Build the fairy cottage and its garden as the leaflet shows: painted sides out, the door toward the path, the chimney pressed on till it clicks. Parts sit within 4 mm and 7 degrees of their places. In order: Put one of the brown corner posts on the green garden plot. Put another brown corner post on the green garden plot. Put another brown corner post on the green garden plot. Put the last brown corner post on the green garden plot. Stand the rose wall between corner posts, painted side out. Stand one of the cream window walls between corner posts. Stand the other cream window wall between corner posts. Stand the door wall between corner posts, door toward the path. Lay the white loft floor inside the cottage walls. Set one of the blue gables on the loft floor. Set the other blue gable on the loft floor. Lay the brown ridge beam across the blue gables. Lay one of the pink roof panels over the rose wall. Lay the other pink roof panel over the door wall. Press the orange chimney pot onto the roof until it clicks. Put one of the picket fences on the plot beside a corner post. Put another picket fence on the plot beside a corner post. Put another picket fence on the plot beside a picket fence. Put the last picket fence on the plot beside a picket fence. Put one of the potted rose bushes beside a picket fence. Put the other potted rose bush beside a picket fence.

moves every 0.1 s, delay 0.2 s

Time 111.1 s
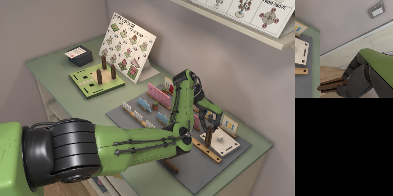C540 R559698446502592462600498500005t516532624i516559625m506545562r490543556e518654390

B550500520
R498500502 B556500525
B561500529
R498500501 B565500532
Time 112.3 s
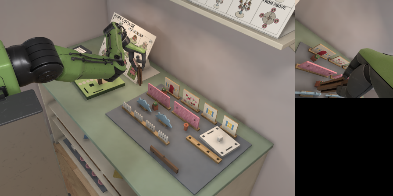C540 R486699551513592463596498529005t516532624i516559625m506545562r490543556e465654482

B564502537
B560501534
B555501531
B549501528
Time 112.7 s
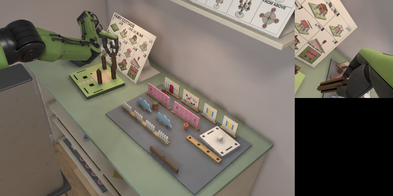C540 R452699583517592465592498539005t516532624i516559625m506545562r490543556e438654514

B543501525
B536501520
B528500516
R503499498 B521500511
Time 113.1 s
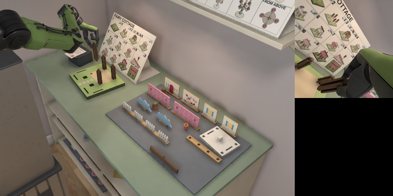C540 R425699604520592466589498546005t516532624i516559625m506545562r490543556e415654534

R503499498 B513500508
hold
hold
hold
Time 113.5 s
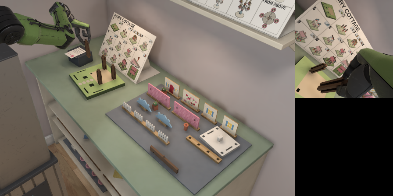C540 R415699611521592467587498549005t516532624i516559625m506545562r490543556e405654543

hold
hold
hold
R500506500
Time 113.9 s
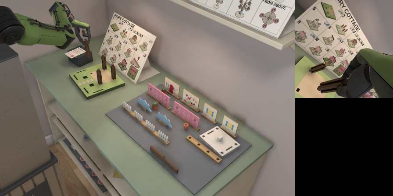C540 R415698611521592467587498549005t516532624i516559625m506545562r490543556e405654543

R501512500501499501500
R501517501501498501500
R501519501501498501500
R500521500501498501500
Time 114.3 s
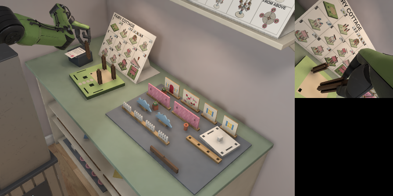C540 R415702611520592468587498550005t516532624i516559625m506545562r490543556e404655543

R500521500501498501500
R501521499501498501500
R501520499501498501500
R501521499501498501500
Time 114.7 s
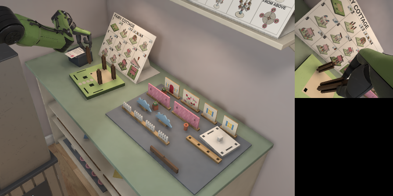C540 R415711612520593469585499552005t516532624i516559625m506545562r490543556e403658541

R501521499501499502500
R501519499501499502500
R501517499
R501515499501499501500
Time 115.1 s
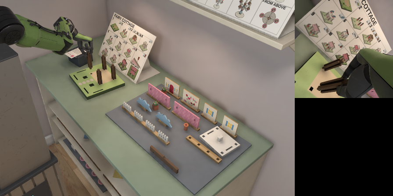C540 R416720611519594471584500554005t516532624i516559625m506545562r490543556e402660540

R500513499501500501500
R500507499
R500502500
hold
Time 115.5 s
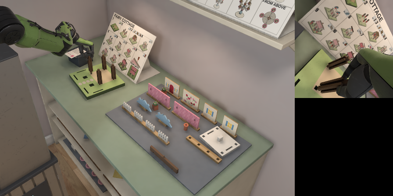C540 R416726611517594472584501554005t516532624i516559625m506545562r490543556e401661539

R500499500500500500500
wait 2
R500500500
hold
R500500501
R500500502500499500500
R500502502
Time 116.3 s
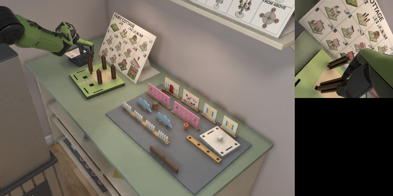C540 R416726611517594472584501554005t516532624i516559625m506545562r490543556e401661539

R500503501501500500500
R500504500
R500504499500500500500
R500505499500500501500
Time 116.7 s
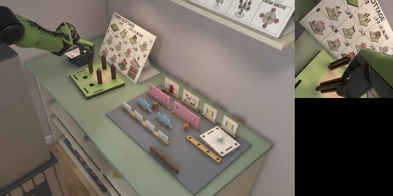C540 R417727611517595473584501555005t516532624i516559625m506545562r490543556e401661539

R500505500
R500503500
R500501500
hold
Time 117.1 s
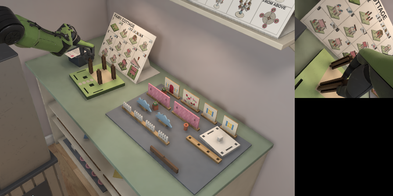C540 R417729611516595473584502555005t516532624i516559625m506545562r490543556e400662539

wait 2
R499500499501499500500
R499501499
R500503499
R501505499
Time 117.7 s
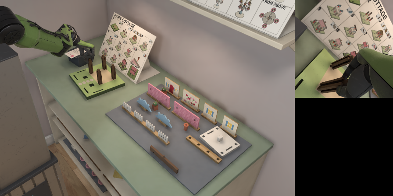C540 R416729611516595474583501556005t516532624i516559625m506545562r490543556e400662539

R501505500
R500503500
R500501500500500500500
hold
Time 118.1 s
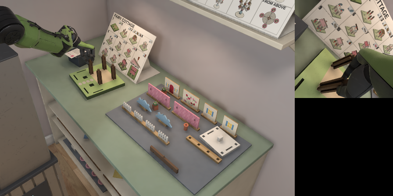C540 R417731611516595474583502556005t516532624i516559625m506545562r490543556e400662539

hold
Rt501510497i502491497
Rt501500500i500499500
Rt500498500i500501500
Rt500498500i499502500
Rt500497500i500503500
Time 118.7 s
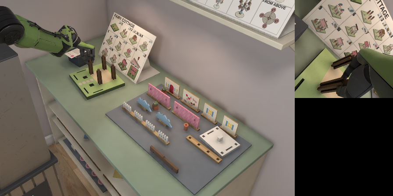C540 R417731611515595474583502556007t516530624i516560625m506545562r490543556e400662539

Rt500493500i500508500m500500502r500499502
Rt500494500i500508500m500499507r500499505
Rm500499505r500499505
Rm500500506r500499506
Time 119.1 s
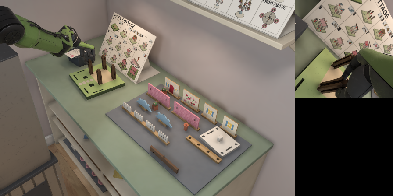C540 R417731611515595474583502556016t515525624i516567625m506544564r490542557e400662539

Rm500500502r500499505
R499497500m500500502r500499504
R499492500500500499500m500500502
R500486500500501498500
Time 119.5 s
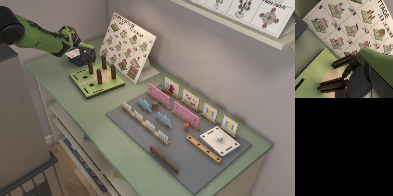C540 R417731611515595474583502556019t515523624i515570625m506544570r490541565e400662539

R500483499499501498500m500500502
R501480500499500497500t500501500m500500503
R502478501499499497500t500508499i500493499m500500501r500500499
R505475503498498497500t500502500i500499500m500500501r500499500
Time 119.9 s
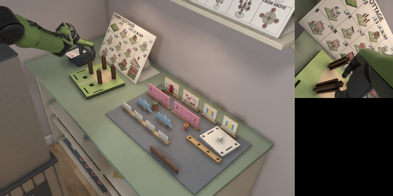C540 R417725611518595473584500555019t515523624i515571625m506543572r490540566e401662539

R509473505496497496500t500508499i500492499m500500499r500500499
R514469507495495496500t500498501i500502501m500500501r500500501
R516465507495493495500t500505499i500495499m500501500r500500499
R516465506495493495500t500496501i500503501m500500501r500500501
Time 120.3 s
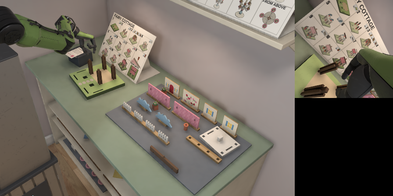C540 R420715613524593470581498558010t515529624i516565625m506543573r490540565e405659540

R515469504495494495500m500500501
R511475503496495496500
R508482502497496497500
R504489501
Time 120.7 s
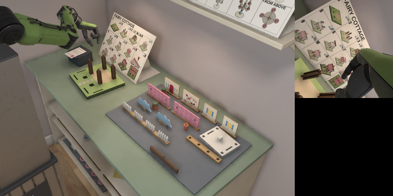C540 R427700615533588467575496566015t515526625i516568626m506543574r490540566e409654542

R502495500
hold
hold
hold
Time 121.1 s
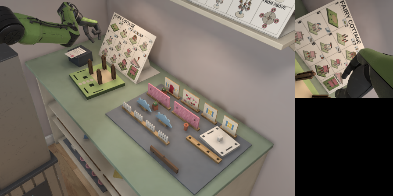C540 R429696616536587466573496568016t515525625i516568626m506543574r490540566e411651543

B494500503
B484500508
B472500515
B462499520
B453499525
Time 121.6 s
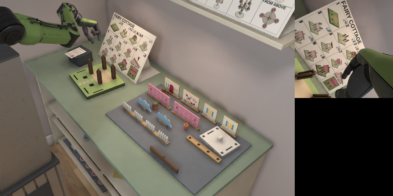C540 R428697614537587466572496569016t515525625i516568626m506543574r490540566e411652541

R500499498 B445499528
B438498532
B434498536
B432498536
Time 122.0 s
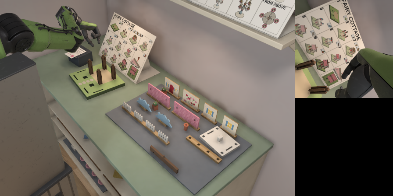C540 R429697604539587469567496574016t515525625i516568626m506543574r490540566e418652531

B432498535
B434498536
B438498533
B444498530
